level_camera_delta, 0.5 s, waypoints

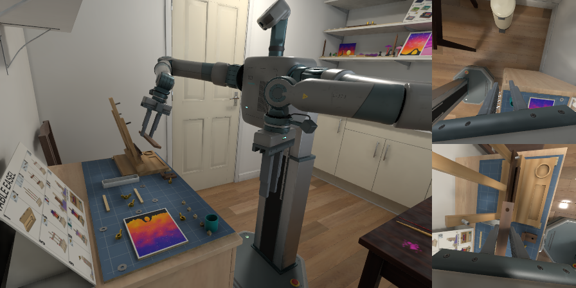R -307 317 1070, -31 93 -20, 80 36 48, 29. L 156 307 575, -1 100 0, -69 0 -73, 30. Base. Camera 1324, 2 31 95, 100 -5 0

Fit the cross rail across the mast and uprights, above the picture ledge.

R411423621463500562471 L500500501500500500500 B500500500
